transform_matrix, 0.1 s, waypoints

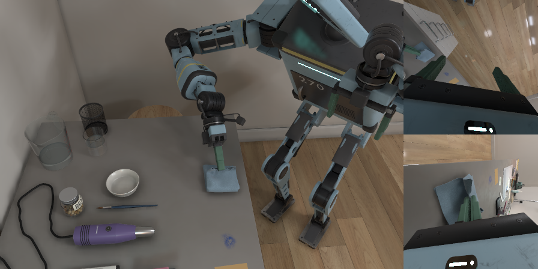R 534 -107 48, 51 64 -57, 37 44 82, 3. L 405 189 319, 0 0 -100, 0 100 0, 110. Camera 1143 350 917, -54 -48 -69, -66 75 0
right matrix: -0.775 0.366 0.515 0.534 0.631 0.441 0.638 -0.107 0.006 0.819 -0.573 0.048; gripper: 0.003
left matrix: -1.000 -0.001 0.000 0.405 -0.001 1.000 -0.001 0.189 0.000 -0.001 -1.000 0.319; gripper: 0.110

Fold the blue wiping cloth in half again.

right matrix: -0.770 0.373 0.517 0.520 0.638 0.441 0.632 -0.123 0.008 0.816 -0.578 0.036; gripper: 0.001
